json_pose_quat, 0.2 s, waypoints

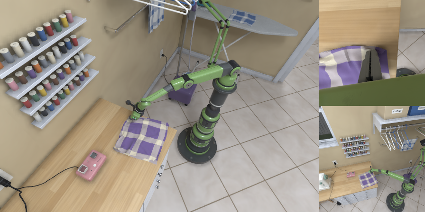R 679 -34 766, 39 -23 -89, -51 -86 0, 1. Camera 816 718 1866, -26 -56 -78, -94 35 6
{"arm": {"position": [0.679, -0.034, 0.766], "rotation": [0.061, 0.938, -0.255, 0.227], "gripper": 0.001}}

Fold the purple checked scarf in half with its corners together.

{"arm": {"position": [0.681, -0.044, 0.766], "rotation": [0.063, 0.936, -0.258, 0.232], "gripper": 0.000}}
